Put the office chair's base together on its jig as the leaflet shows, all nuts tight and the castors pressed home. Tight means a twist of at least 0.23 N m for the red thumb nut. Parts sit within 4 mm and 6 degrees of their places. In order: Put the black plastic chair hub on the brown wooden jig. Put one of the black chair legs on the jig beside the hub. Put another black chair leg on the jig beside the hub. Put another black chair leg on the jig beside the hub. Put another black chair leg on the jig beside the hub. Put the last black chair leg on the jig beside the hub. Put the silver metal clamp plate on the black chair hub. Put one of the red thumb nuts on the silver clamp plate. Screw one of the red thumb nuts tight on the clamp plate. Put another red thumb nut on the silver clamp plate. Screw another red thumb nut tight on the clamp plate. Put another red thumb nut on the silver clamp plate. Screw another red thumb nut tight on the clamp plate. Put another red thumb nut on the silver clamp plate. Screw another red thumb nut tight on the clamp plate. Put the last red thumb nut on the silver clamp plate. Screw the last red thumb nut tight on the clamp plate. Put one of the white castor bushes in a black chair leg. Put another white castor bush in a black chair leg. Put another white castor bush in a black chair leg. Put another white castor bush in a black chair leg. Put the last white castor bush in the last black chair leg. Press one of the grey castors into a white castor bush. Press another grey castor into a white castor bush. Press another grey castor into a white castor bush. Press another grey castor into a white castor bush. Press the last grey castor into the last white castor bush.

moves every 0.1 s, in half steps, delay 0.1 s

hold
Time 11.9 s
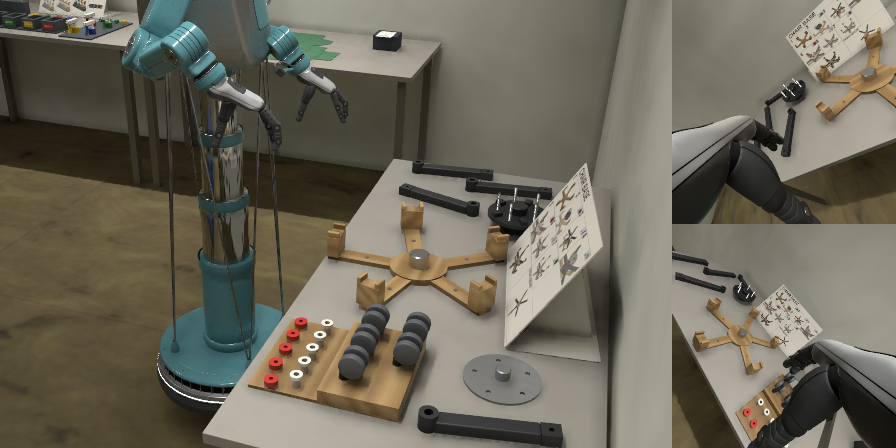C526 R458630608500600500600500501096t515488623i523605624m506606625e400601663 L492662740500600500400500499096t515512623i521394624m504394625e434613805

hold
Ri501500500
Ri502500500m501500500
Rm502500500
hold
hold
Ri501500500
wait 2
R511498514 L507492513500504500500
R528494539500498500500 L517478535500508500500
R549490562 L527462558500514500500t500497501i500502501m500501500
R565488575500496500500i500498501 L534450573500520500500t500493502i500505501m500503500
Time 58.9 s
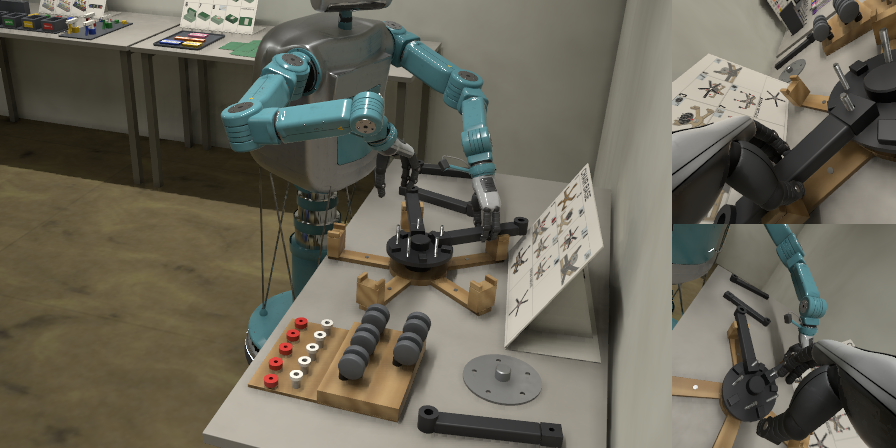C526 R535666639500600500576500564060t515509625i524584626m506584626e454634643 L593708666501600499471501596028t516476624i524433625m506433626e589648762

Lt500501500m500498500
Lt500501500i500498500m500498500
Lt500501500i500498500m500498500
Lt500505500i500494500m500494500
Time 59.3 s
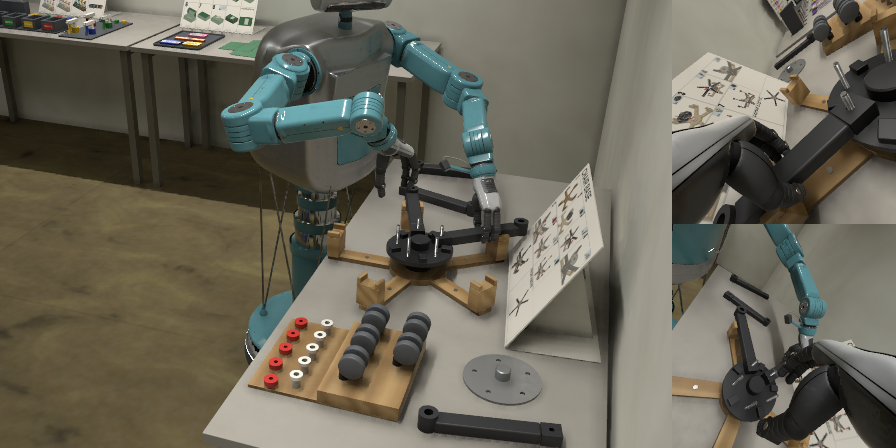C526 R536666639500600500576500564060t515509625i524584626m506584626e454634643 L594708666500600499471501596033t516478625i524431626m506431626e589648762

Lt500509500i500490500m500490500
Lt500509500i500490500m500490500
Lt500505500
hold
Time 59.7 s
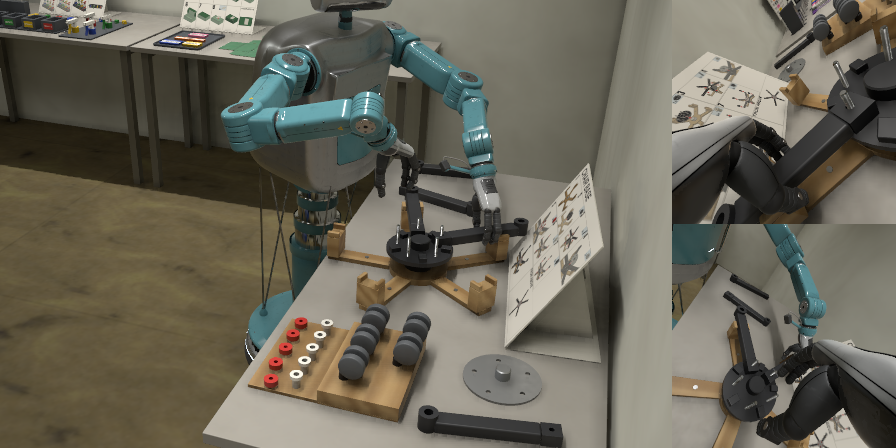C526 R536666639500600500576500564060t515509625i524584626m506584626e454634643 L594709666500600499471501596050t516486625i524421626m506421626e589648762

hold
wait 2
R511508526500498500500e500496500 L500470500
R523518555 L503442504
R532524579500496500500 L512432528500502500500e543460532
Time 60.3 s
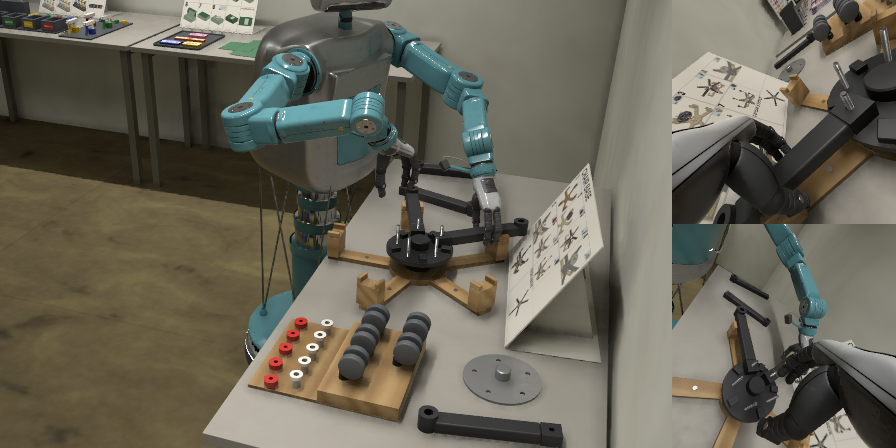C526 R536667641500600500576500565060t515509625i524584626m506584626e454634643 L593707666500600499471501596054t515488625i524419626m506419626e589647762

R538528594500494500500 L522440559500506500500e565464561
R548530611500494500500 L531444590500510500500e577472591
R550534623500492500500 L538448611500514500500e576474612
R547538627502492500500 L541454620502518502500e566476620
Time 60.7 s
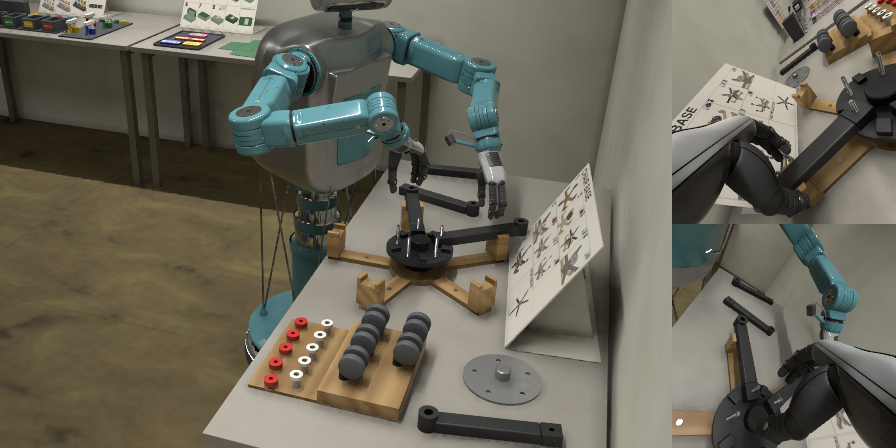C526 R544672660500600499574500567060t515509625i524584626m506584626e459636642 L597693677501600499475502597054t516488625i524419626m506419626e601640773

R545540626502492500500 L544462622502520502500e552480620
R544540624500490498500 L544466622502522502500e540482623
R546542624500490498500 L545468626502522502500e528484625
R548542623502490500500 L544468624502522502500e516488623
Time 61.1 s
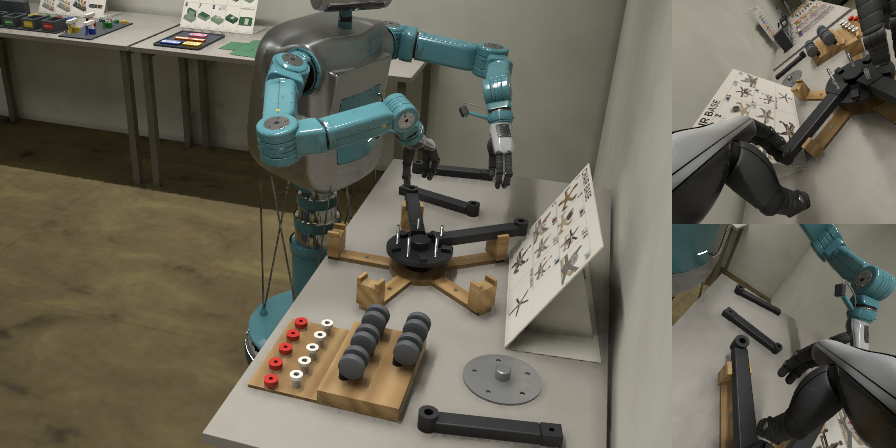C526 R554681687500600499569501572060t515509625i524584626m506584626e474642642 L606684702501600499488501599054t516488625i524419626m506419626e613635799

R548540621502492500500 L543466620502524502500e505484613
R545540620500492500500 L541468618502524502500
R545542618500492498500 L541470620500524500500
R543544618500492498500 L541470620500522502500
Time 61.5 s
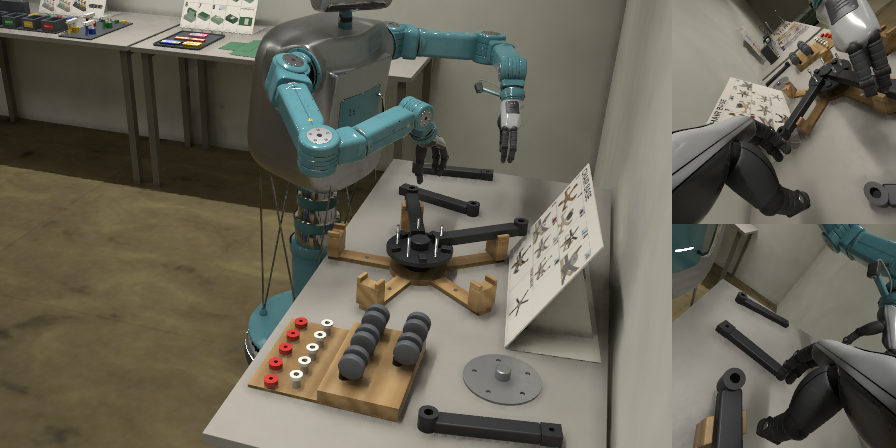C526 R564690713499600500565500576060t515509625i524584626m506584626e496650648 L615677728501600499505501600054t516488625i524419626m506419626e615633824

R543548616500492498500 L544470622502522502500
R537548607500494500500 L544474624502522502500
R532546592502494500500 L544478624502520500500e468488577
R525548568 L541482618502518500500e468486567
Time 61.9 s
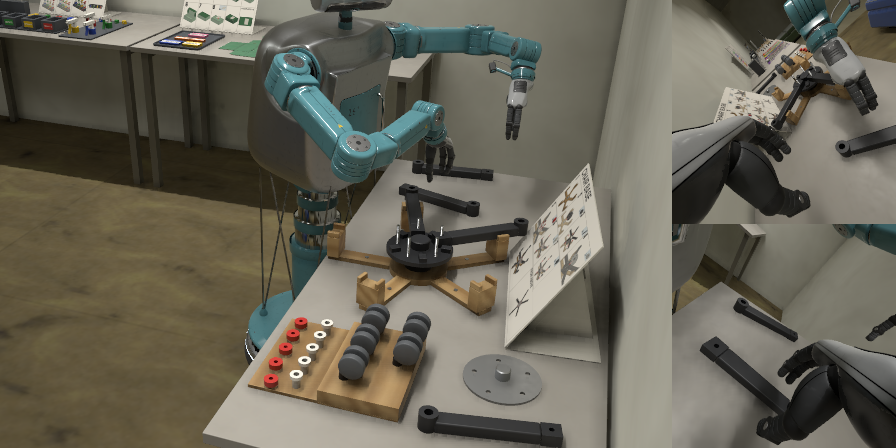C526 R573699737500600499560501580060t515509625i524584626m506584626e515658662 L624671753500600499521501598054t516488625i524419626m506419626e610632844

R519548545500498498500 L537484607502516502500
R510532520 L532488594500512502500
L529492578500510500500
L517496548
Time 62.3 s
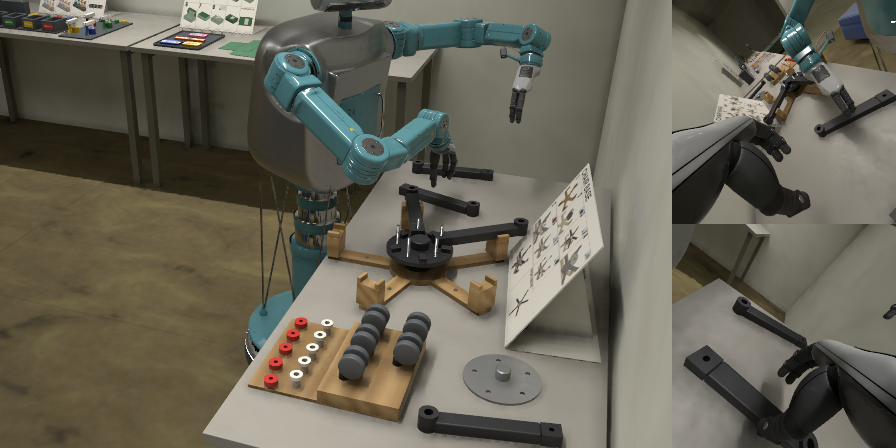C526 R577708748500600500558500581060t515509625i524584626m506584626e520664671 L632668776500600499532501595054t516488625i524419626m506419626e604630856

R500500498 L507498517
hold
L500500500
hold
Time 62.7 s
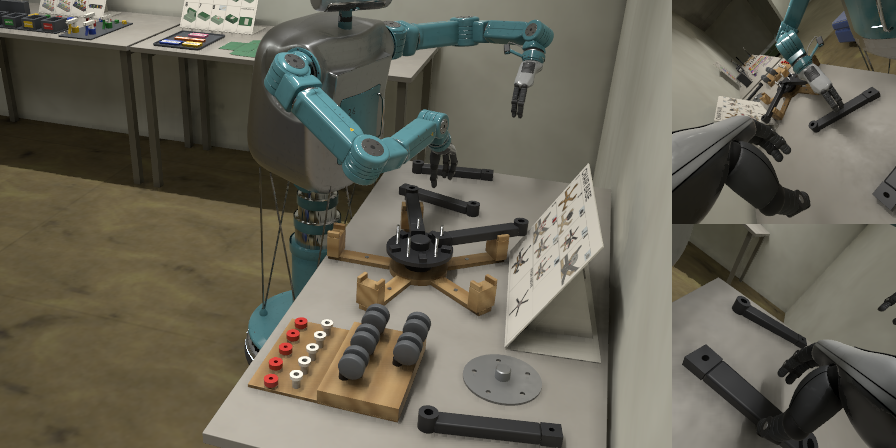C526 R577708748500600500558500581060t515509625i524584626m506584626e520664671 L634667782500600499534501594054t516488625i524419626m506419626e602629859

hold
hold
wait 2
R500524502
R502548502
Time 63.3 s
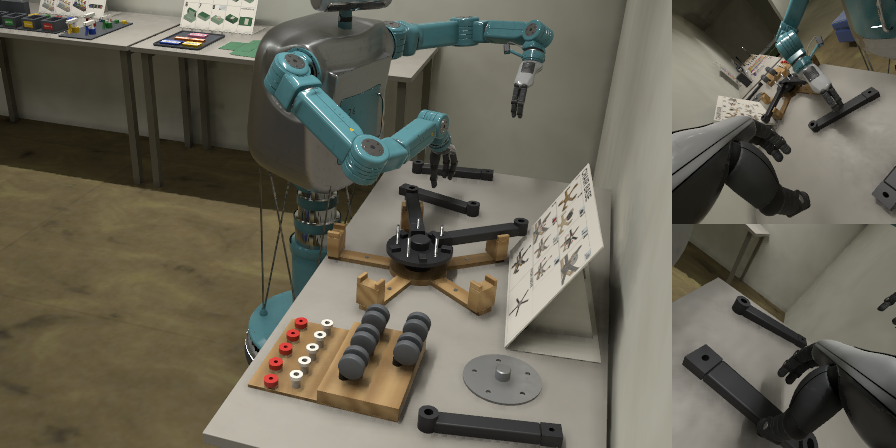C526 R577708748500600500558500581060t515509625i524584626m506584626e520664671 L634667782500600499534500594054t516488625i524419626m506419626e602629859

R502560502
R502558502e494520509
R502550502
R500540500
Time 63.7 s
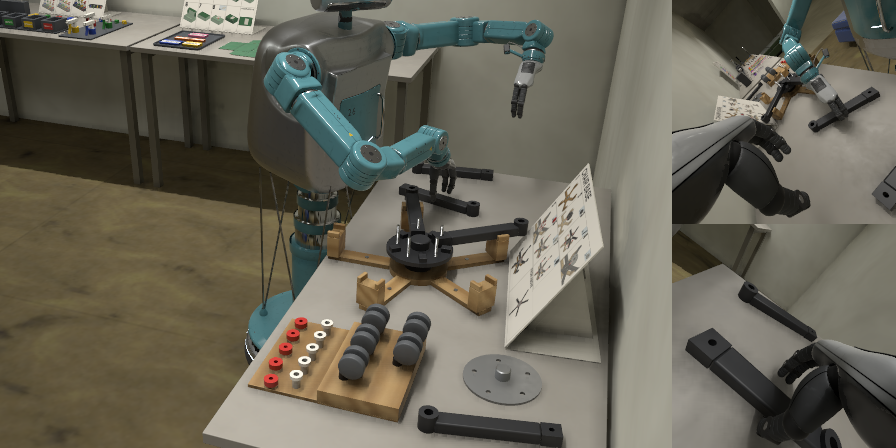C526 R578721749500600500558500581060t515509625i524584626m506584626e519668674 L634667782500600500534500594054t516488625i524419626m506419626e602630859

R500522500
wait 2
Rt500502500i500498500m500497500
Rt500504500i500496500m500495500
Rm500495500
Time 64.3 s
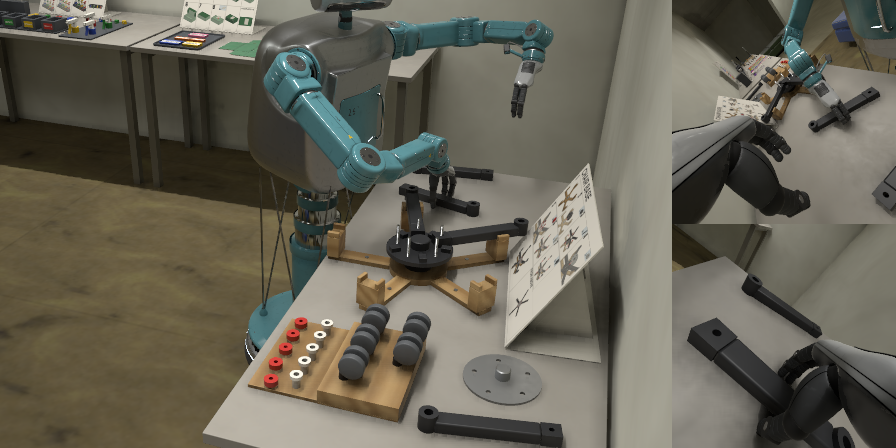C526 R578724749500600500558500581059t515510625i524584626m506584626e518670675 L634667782500600499534500594054t516488625i524419626m506419626e602630859

Rt500504500i500496500m500494500
Rt500504500i500495500m500494500
Rt500504500i500495500m500494500
Rt500504500i500494500m500494500
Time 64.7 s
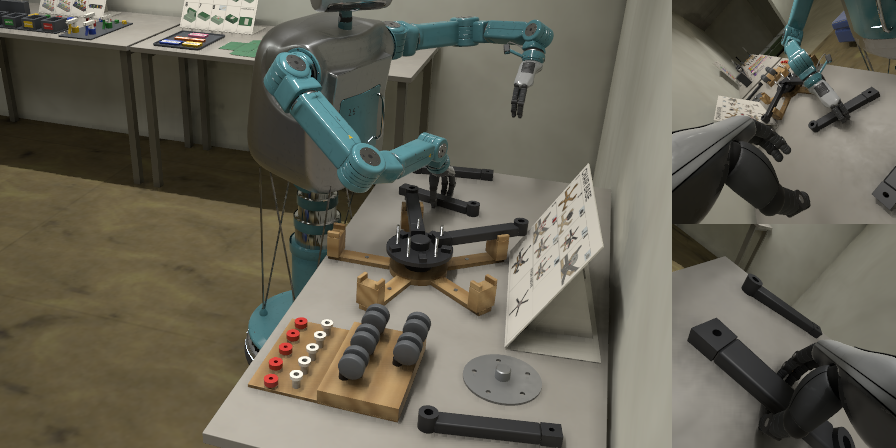C526 R578724749500600500558500581048t515514625i524578626m506576626e518670675 L634667782500600499534500594054t516488625i524419626m506419626e602630859

Rt500504500i500494500m500494500
Rt500504500i500493500m500494500
Rt500505500i500493500m500494500
Rt500505500i500493500m500499500
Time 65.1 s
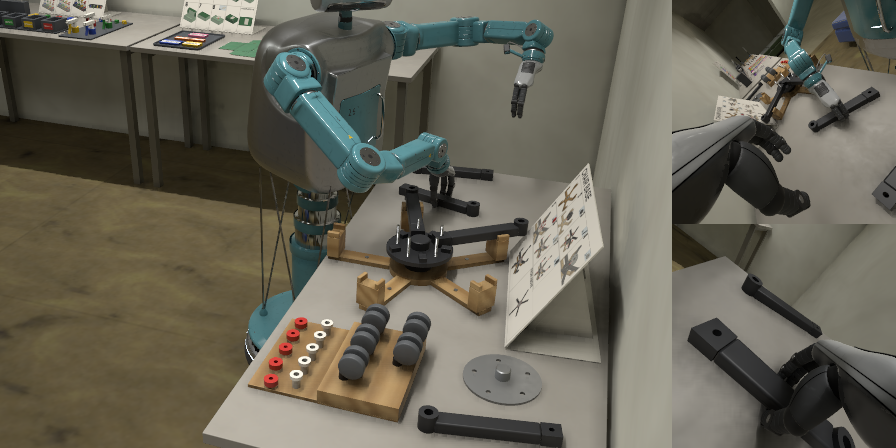C526 R578724749500600500558500581036t515519625i524571626m506569626e518670675 L634667782500600499534500594054t516488625i524419626m506419626e602630859

Rt500505499i500493499m500501499
Rt500506499i500496499m500495499
Rt501517496i499491497m500490497
Rt502527492i498486495m499486495
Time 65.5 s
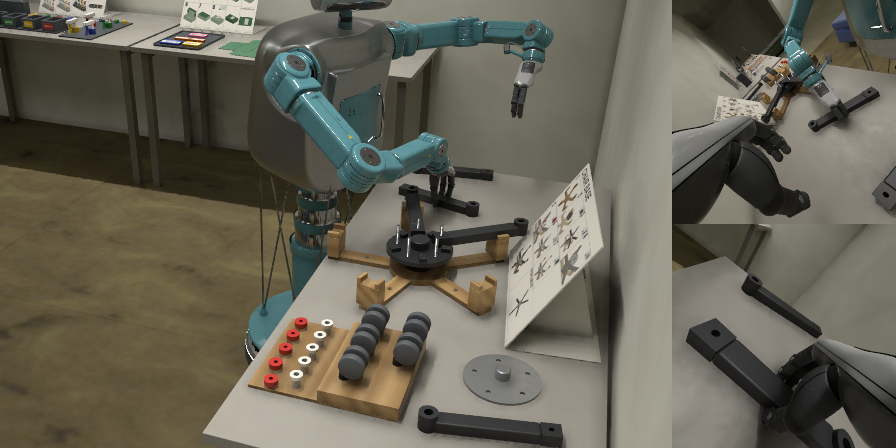C526 R578724749500600500559500581030t515521625i524566626m506567626e518670675 L634667782500600499534500594054t516488625i524419626m506419626e602630859

Rt502530490i498485495m499486494
Rt503530490m499486494
Ri497485495
R500500500
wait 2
R501476496
R501450485
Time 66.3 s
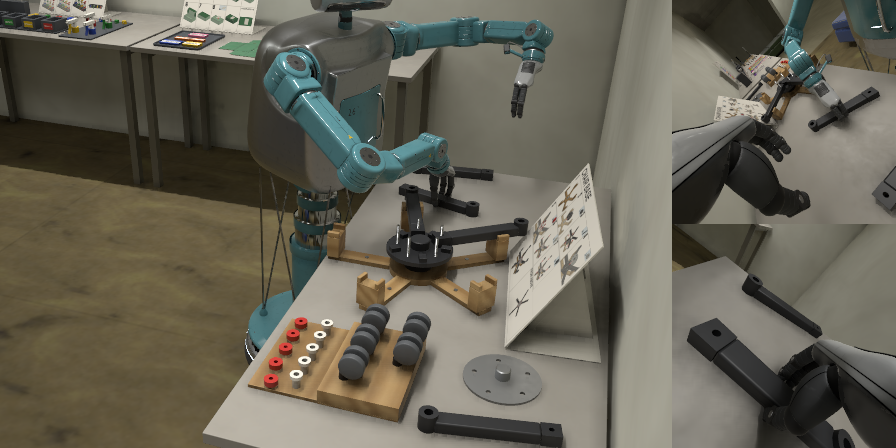C526 R578725749500600500558500581028t515523624i523566625m506566625e518670675 L634667782500600499534500594054t516488625i524419626m506419626e602630859

R503438461500504500500
R502440435500510500500
R503442410500514500500
R504442395500516502500
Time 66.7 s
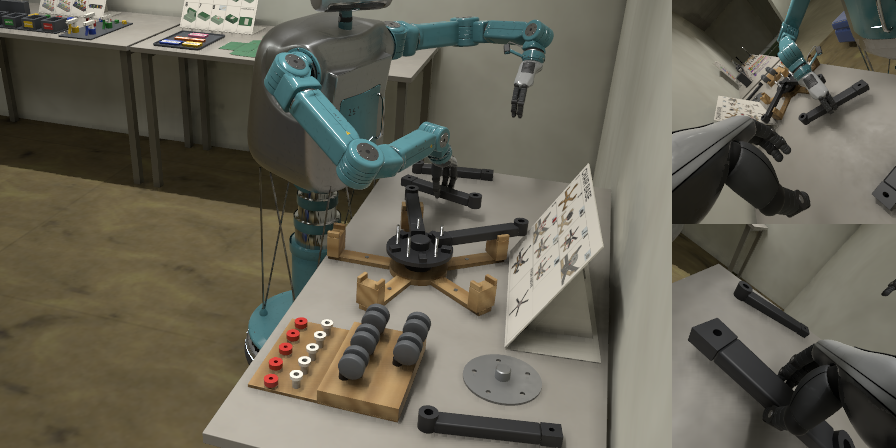C526 R578714741500600500561500579028t516523624i523566625m506566625e516665668 L634667782500600499534500594054t516488625i524419626m506419626e602630859

R505444389500518502500
R503446389500520500500
R503446389500522500500e450458453
R503448387500522500500e453456458
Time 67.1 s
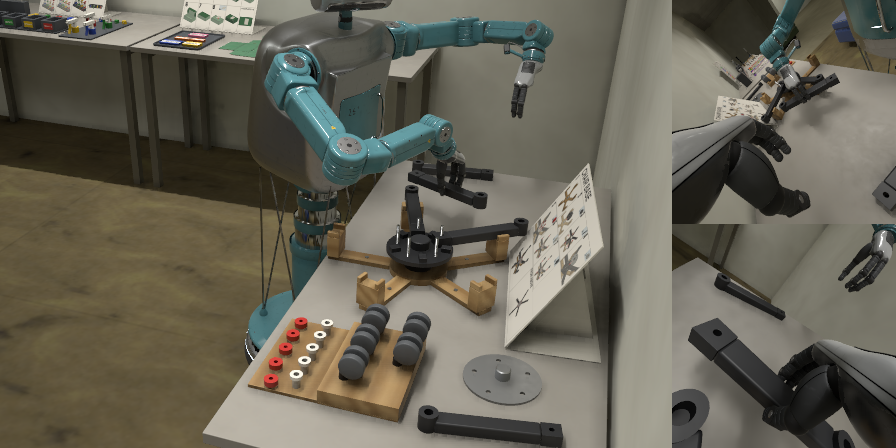C526 R579702718500600500571500570028t516523624i523566625m506566625e506657656 L634667782500600499534500594054t516488625i524419626m506419626e602630859

R504454385500520500500
R504458385498520500500
R503462389498518500500
R503468398500516500500t502529491
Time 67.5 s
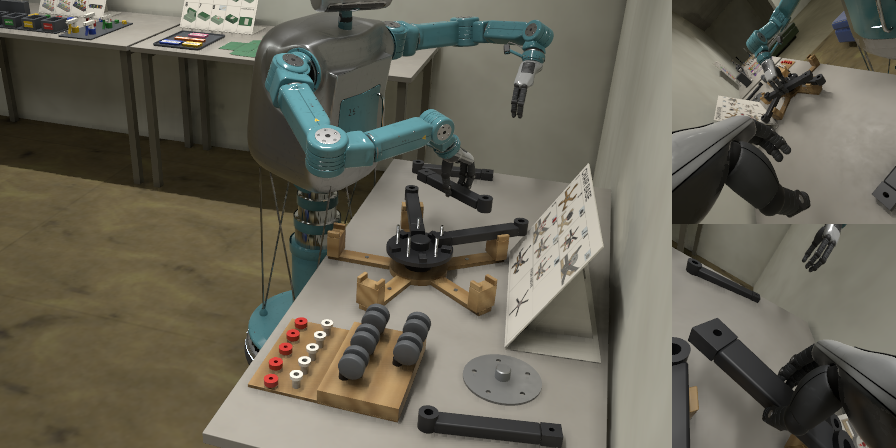C526 R580692694500600500581500559028t516523624i523566625m506566625e496649648 L634667782500600499534500594054t516488625i524419626m506419626e602630859

R505474407500512500500
R505482422500508500500
R503490455
R501496484498502500500
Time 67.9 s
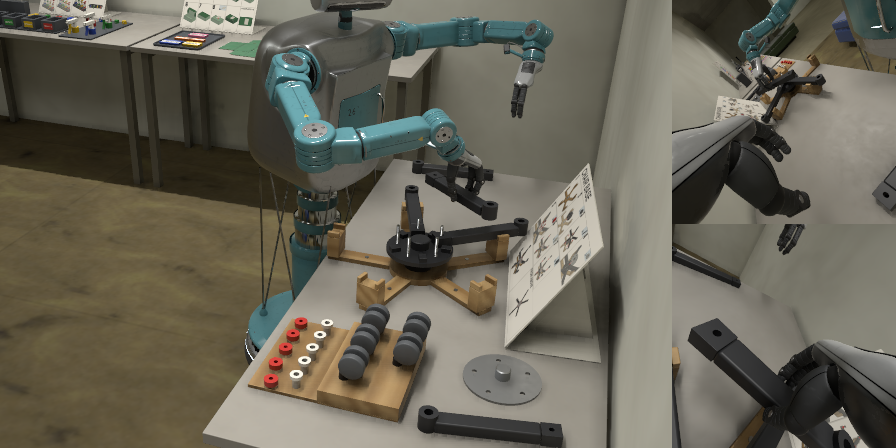C526 R580686674501600500586499551028t515523624i523566625m506566625e491646646 L634667782500600499534500594054t516488625i524419626m506419626e602630859

hold
hold
B500499501
B499493505
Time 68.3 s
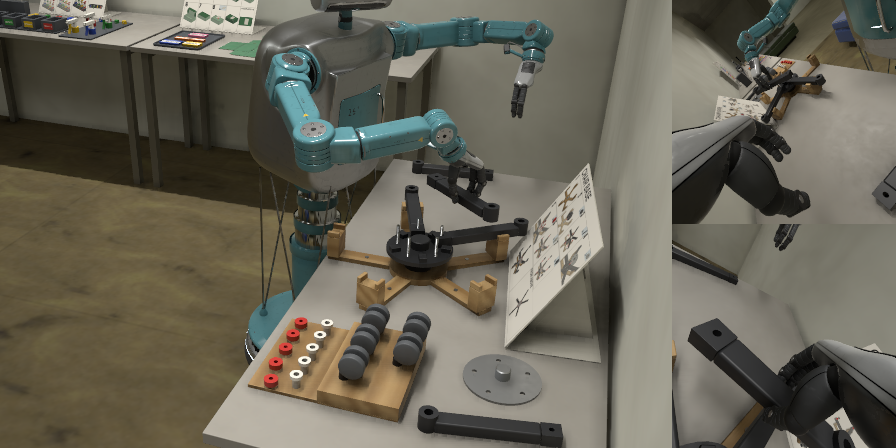C526 R581686672500600500586500550028t515523624i523566625m506566625e491645646 L634667782500600499534500594054t516488625i524419626m506419626e602630859

B497483512
B495470520
B493458527
B492449533
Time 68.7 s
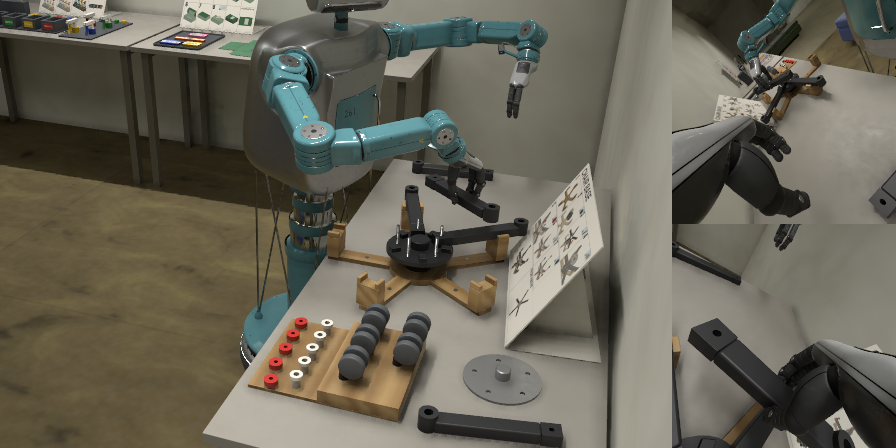C526 R580686671500600499585500553028t515523624i523566625m506566625e491645641 L631667782500600499531501595054t516488625i524419626m506419626e594630857

B492443538
B491440541
B491438542
B492440541
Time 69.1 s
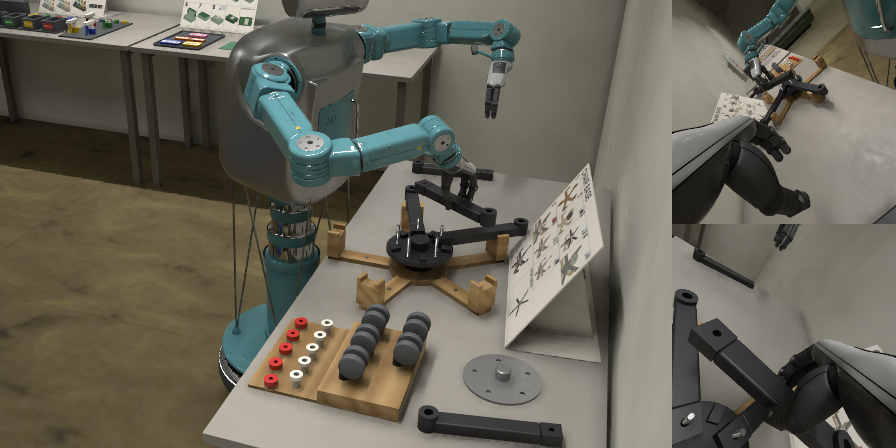C526 R574686663500600499578500563028t515523624i523566625m506566625e490645623 L611667779501600499520500598054t516488625i524419626m506419626e568630850

B492444538
B493451533
B494460527
B495471520
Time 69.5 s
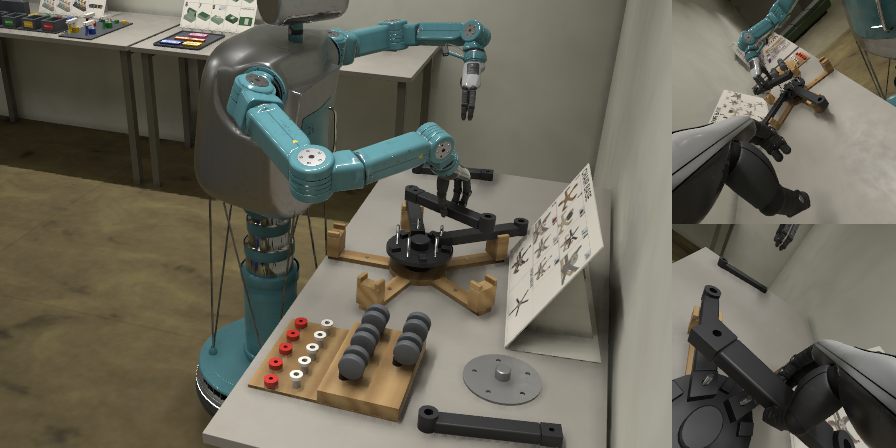C526 R570686654501600500570500571028t515523624i523566625m506566625e491645605 L593667774501600500508500600054t516488625i524419626m506419626e542630840

B497483512
hold
hold
hold
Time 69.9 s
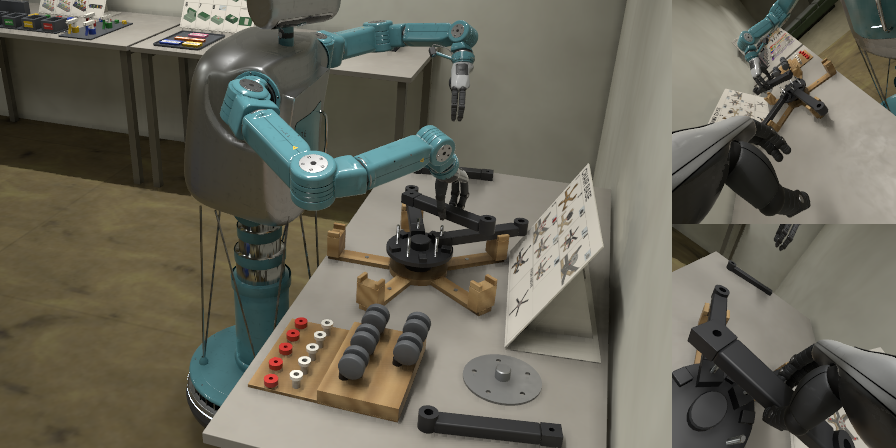C526 R569686651501600500567500574028t515523624i523566625m506566625e492645599 L587667772501600500504500600054t516488625i524419626m506419626e534630836

hold
hold
hold
hold
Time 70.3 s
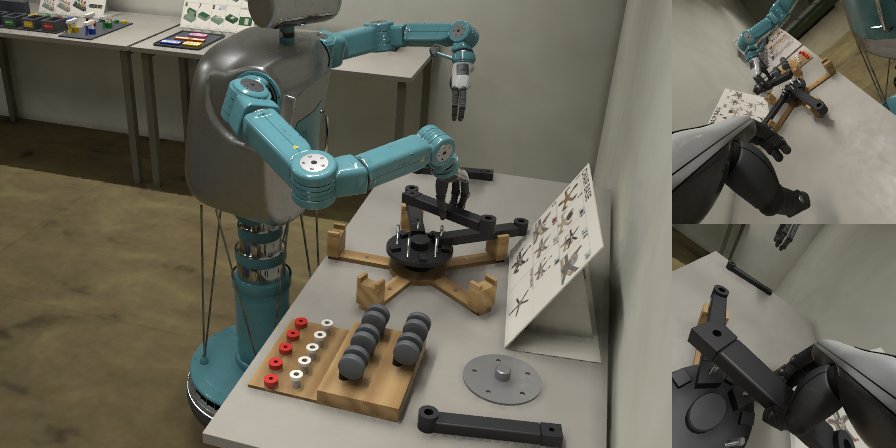C526 R569686652501600500567500574028t515523624i523566625m506566625e492645599 L588667773501600500504500600054t516488625i524419626m506419626e534630836

R509500474500504500500t501529491m500485494
R518500444500508500500
R523500418500514500500
R527500407500518500500
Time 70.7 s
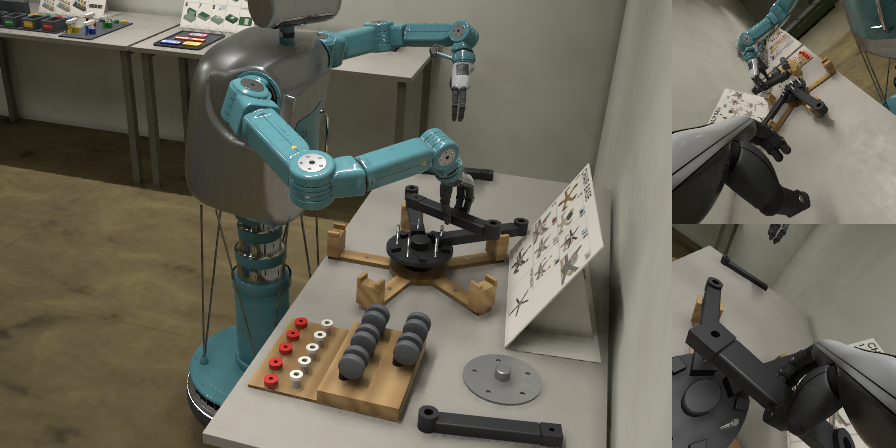C526 R572686644500600500570500571028t515523624i523566625m507566625e491645599 L588667772501600500504500600054t516488625i524419626m506419626e534630836

R531502405500518500500
R530508411500516500500
R523524430500514500500
R514536455498510500500
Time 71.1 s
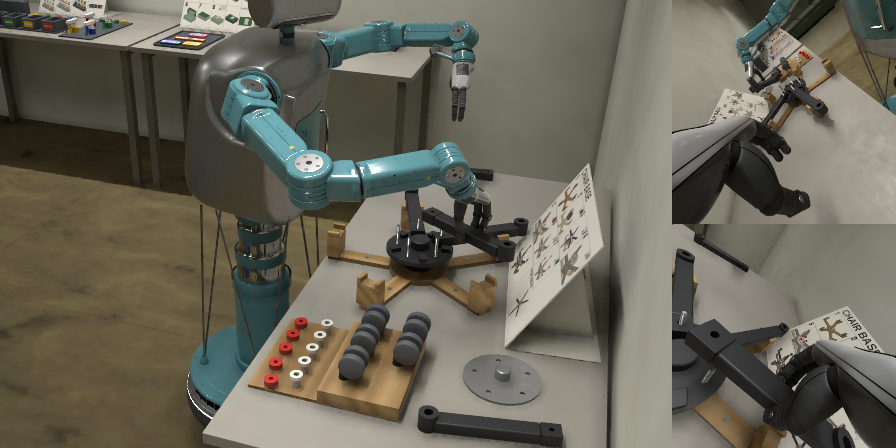C526 R578688624500600500578500562028t514523624i523565625m507566625e490645598 L588667772501600500504500600054t516488625i524419626m506419626e534630836

R506528480
hold
R500500500
hold
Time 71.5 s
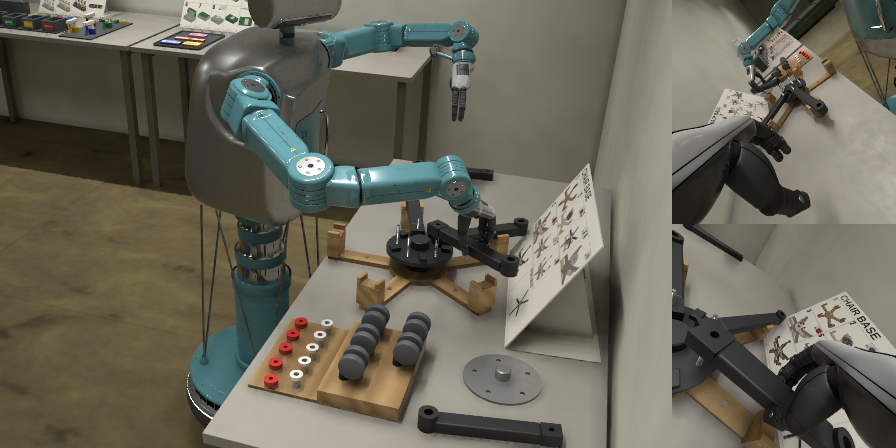C526 R579692620500600499580500560028t514523624i523565625m507566625e491647599 L588667773501600500504500600054t516488625i524419626m506419626e534630836

hold
hold
Rt503529491i499486496
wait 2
R498508502502504500500
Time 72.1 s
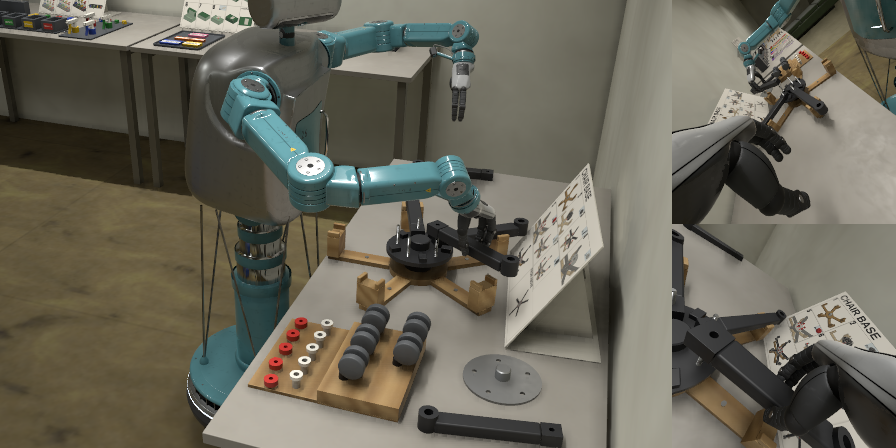C526 R579692620500600499580500560028t515523624i524565626m507566625e490647599 L588667772501600500504500600054t516488625i524419626m506419626e534630836

R497516505502506500500
R497514505
R498506502
R500504502t504529490m498484493
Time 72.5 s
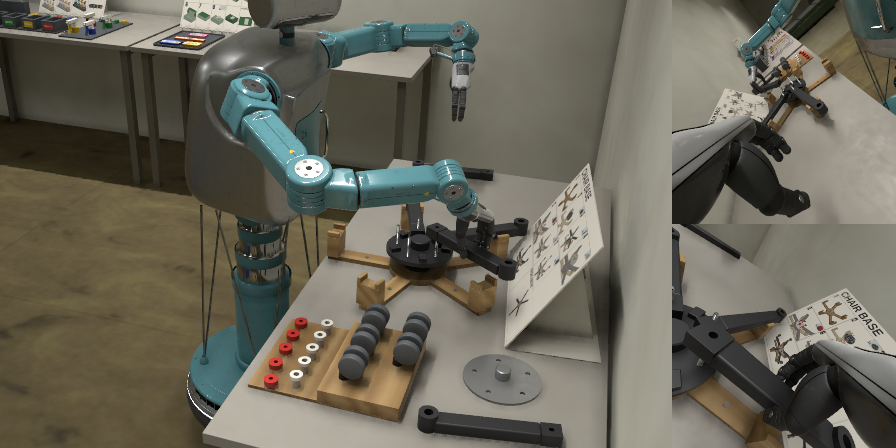C526 R579695621500600500582500557028t515523624i525565626m507566625e490648599 L588667772501600500504500600054t516488625i524419626m506419626e534630836

R500504502
R500506502
R500506500
R500504500
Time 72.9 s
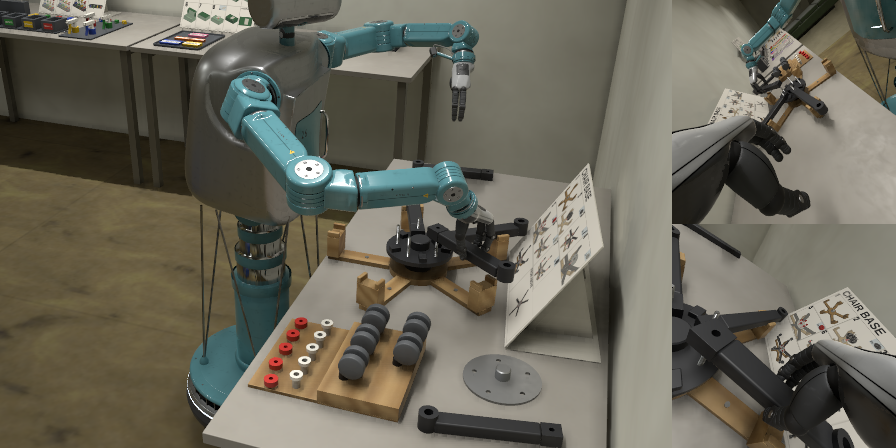C526 R579696621500600500582500558028t515523624i524566626m506566625e490648599 L588667772501600500504500600054t516488625i524419626m506419626e534630836

hold
hold
R500490500
R500480502
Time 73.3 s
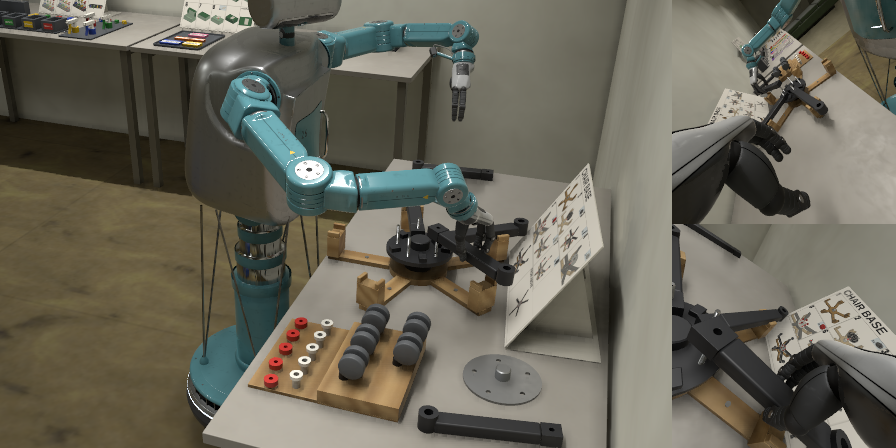C526 R579697621500600500582500558028t515523624i524566626m506566625e490649599 L588667772501600500504500600054t516488625i524419626m506419626e534630836

R500482502e499486496
hold
hold
hold
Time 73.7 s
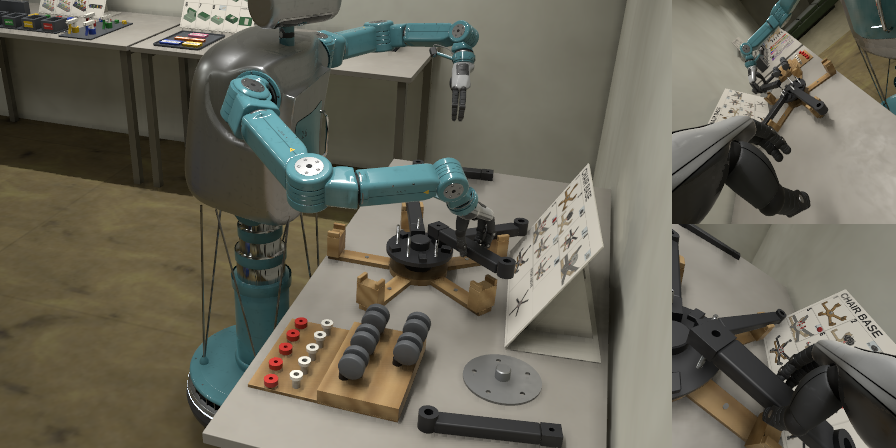C526 R579694622500600500582500558028t516523624i524566626m506566625e490647598 L588667773501600500504500600054t516488625i524419626m506419626e534629836

hold
R500502498500498500500
R499504496500494500500
R502504498
R502502500
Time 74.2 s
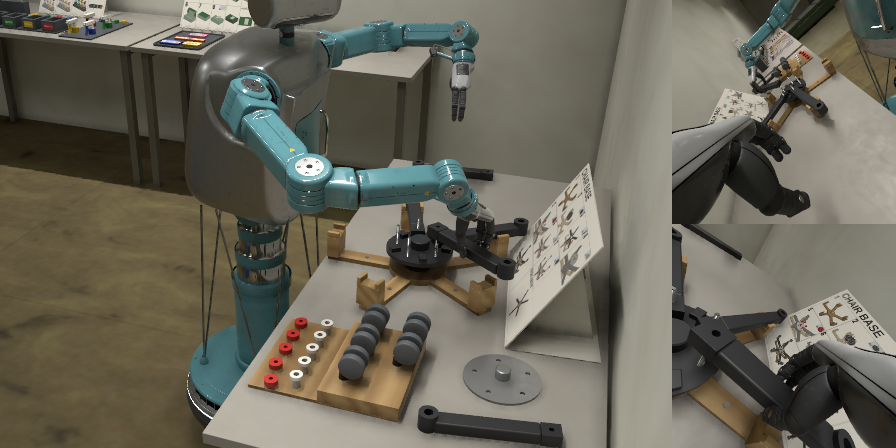C526 R579695621500600500581500559028t516523624i524566626m506566625e490647599 L588667772501600500504500600054t516488625i524419626m506419626e534630836

R500502500
R498504500
R500506500
R500508500
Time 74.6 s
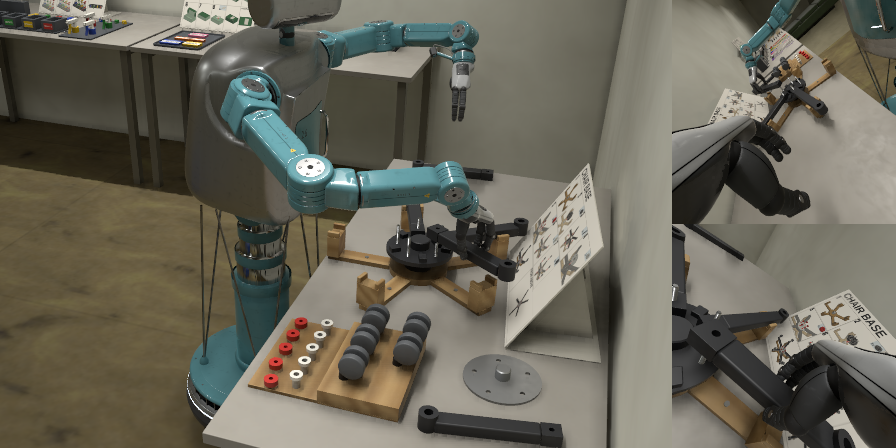C526 R579696621500600500580500560028t516523624i524566626m506566625e490647599 L588667772501600500504500600054t516488625i524419626m506419626e534630836

hold
hold
hold
R500504500
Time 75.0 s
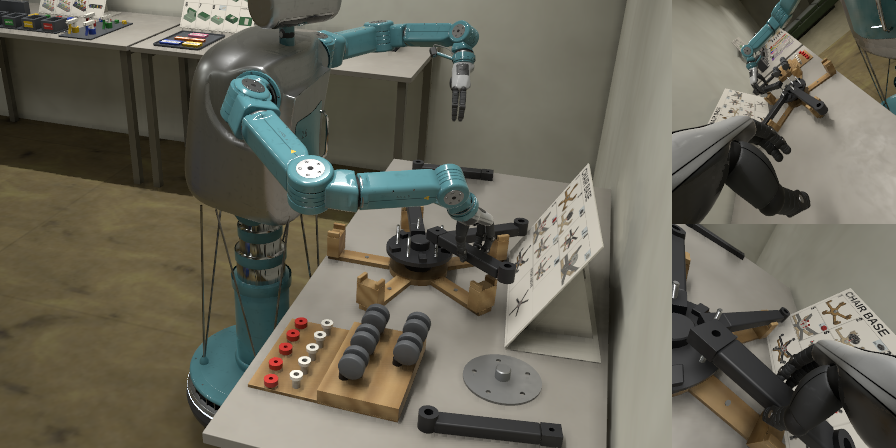C526 R579697621500600500580500560028t516523624i524566626m506566625e490648599 L588667772501600500504500600054t516488625i524419626m506419626e534630836

R500512500500500498500
R498520500
R498524498
R498524500
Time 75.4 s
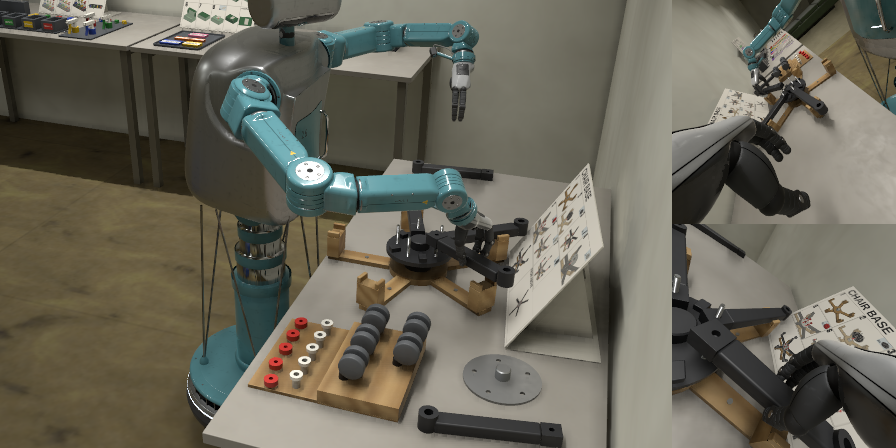C526 R579700621501600500580499560028t516523624i524566626m506566625e490649599 L588667772501600500504500600054t516488625i524419626m506419626e534630836

R500524500498500500500
R500524500
R502522500500500500500t503529491i497485495
R502520500502500500500
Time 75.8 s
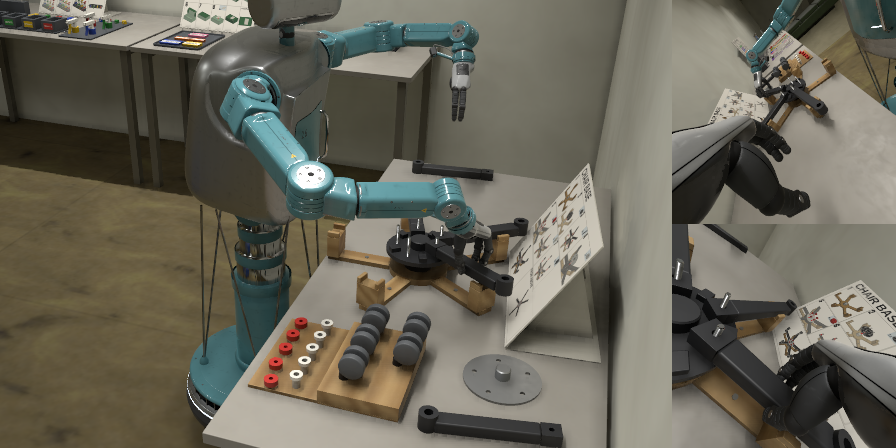C526 R579705621501600499580500560028t516523624i524566626m506565625e490651600 L588667772501600500504500600054t516488625i524419626m506419626e534630836

R502518500502500502500t502522494i498488496m500488495
Rt501508499i500496499m500496499
R500502500t500499500i501501500m500501500
Ri501502500m500502500
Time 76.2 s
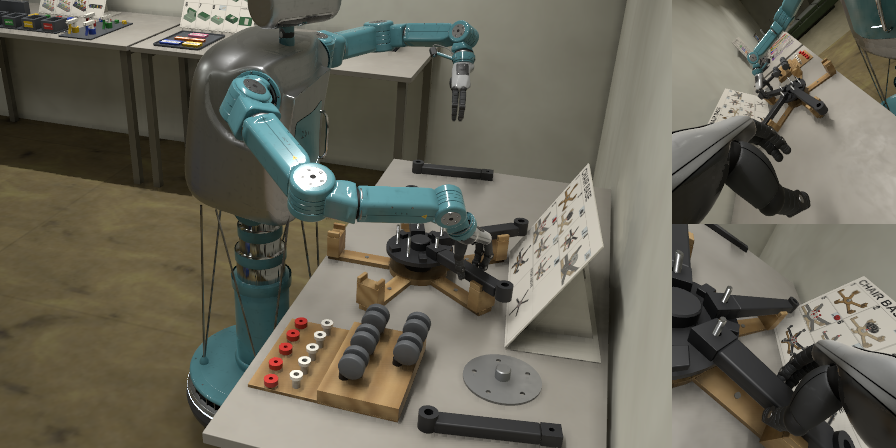C526 R579708621500600500580499560029t516522624i524566626m506565625e491653601 L588667773501600500504500600054t516488625i524419626m506419626e534629836

Rt500499500i500502500m500502500
Rt500499500i500502500m500502500
Rt500496500i500507500m500507500
Rt500491500i500512500m500511500
Ri500511500m500512500
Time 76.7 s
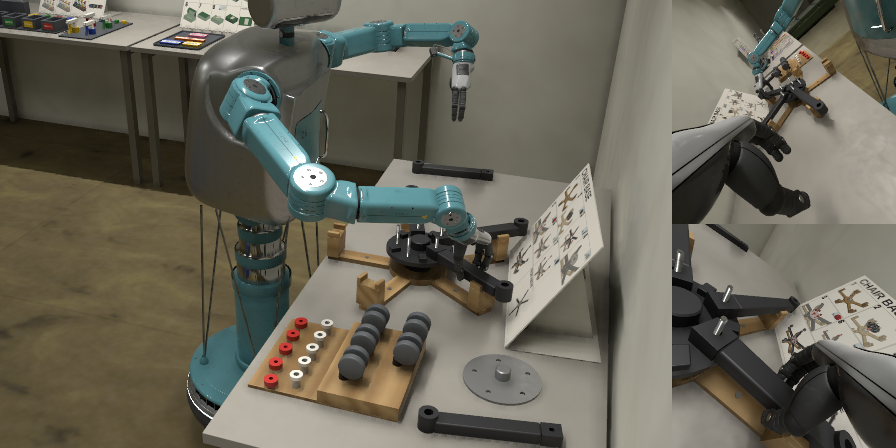C526 R579708621500600500580500560036t516519624i524570626m506570625e490653601 L588667772501600500504500600054t516488625i524419626m506419626e534630836

Rt500496500m500507500
hold
Rm500501500
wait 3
R496474501 L503520518500502500500
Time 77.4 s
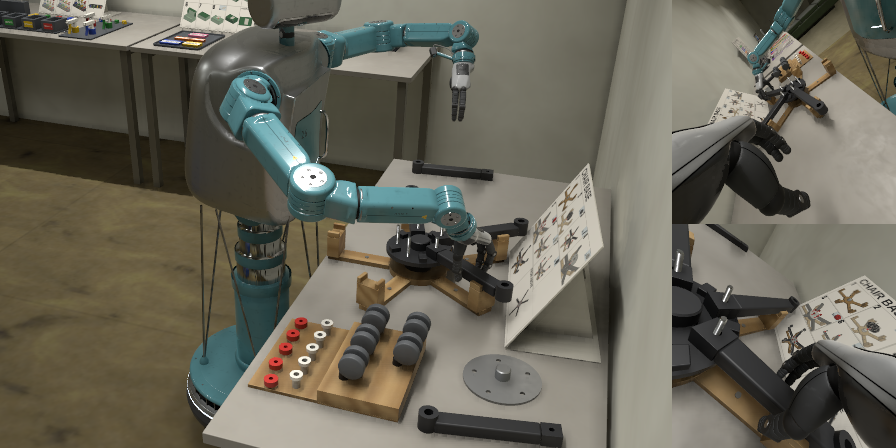C526 R579708621500600500580500560054t516512624i524581626m506581625e490653601 L588667772501600500504500600054t516488625i524419626m506419626e534630836

R491448498 L508544539500504500500t500501500i500499500m500499500
R476428492500494500500 L509566559500508500500
R456422484500486500500e465462468 L514578571500510500500t500502500i500499500m500498500
R435418478500480500500 L515592577500512500500i500499500
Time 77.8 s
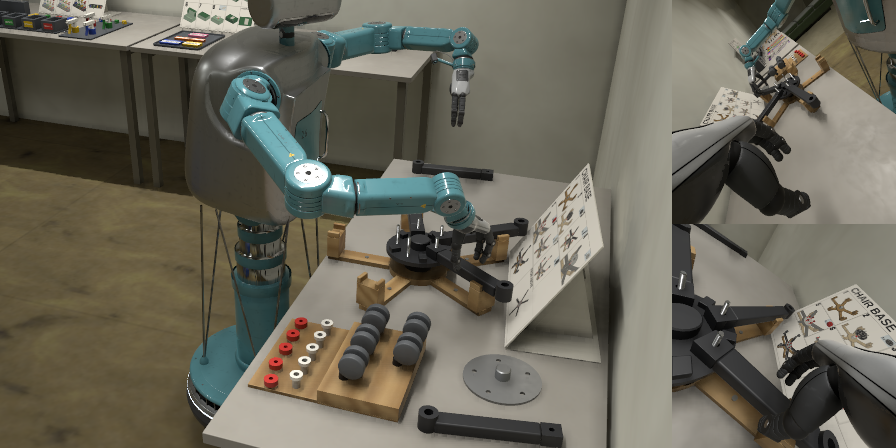C526 R577699620500600500579500561054t516512624i524581626m506581625e488650598 L589675780501600499507501600055t515488625i524418626m506418626e532631837

R419416473500476502500 L515598579502512502500
R413418472500472502500 L514596571502512500500
R413422472500472502500 L511590557502510500500
R415432473500474502500 L508580539502508500500
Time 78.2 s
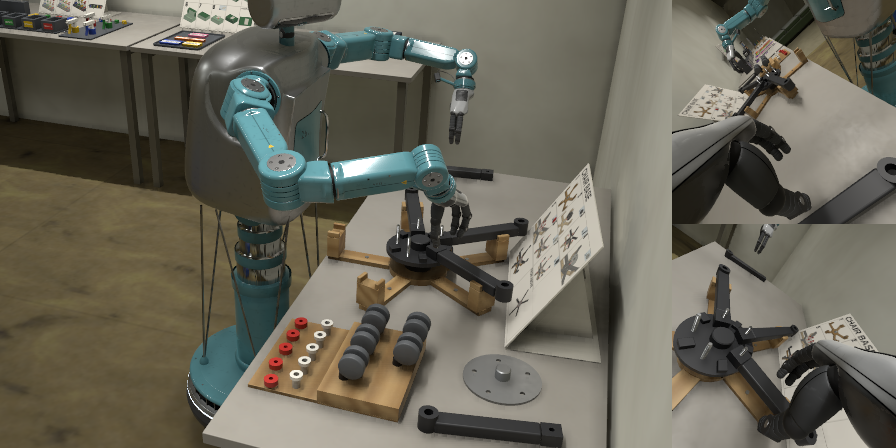C526 R561682615501600500568500573054t516512624i524581626m506581625e476642591 L592695795500600499516501599058t515490625i524417626m506417626e532636836

R418438477500478502500 L506568521
R424450478502482502500 L504540509
R435462480502486502500 L501514504
R459478488
